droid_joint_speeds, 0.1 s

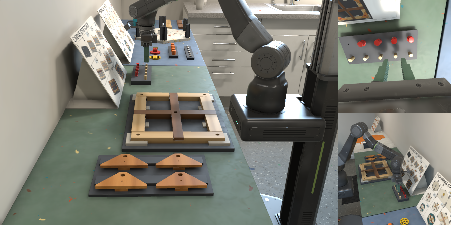R joints 33 48 70 0 63 -33, 516 -368 927, 0 0 -100, 0 -100 0, 28. Torso joints 455. Base. Camera 468 1238 1396, -3 -91 -42, -100 3 2

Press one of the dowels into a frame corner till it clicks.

[0.00, 0.11, 0.04, 0.00, -0.15, -0.09, 0.74, 0.000, 0.000, 0.000, 0.00]
